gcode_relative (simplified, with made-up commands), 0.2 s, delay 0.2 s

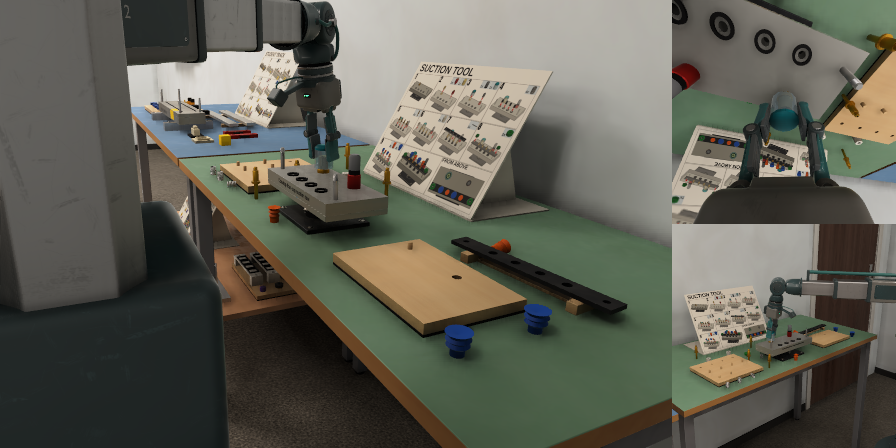R 553 -533 911, 4 -13 -99, 93 37 -1, 33. Base. Camera -391 -135 1109, 86 -39 -32, -41 -91 2

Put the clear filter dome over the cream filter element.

G91 G1 X0.0 Y0.0 Z0.0 A0.0 B0.0 C0.0 S23.6
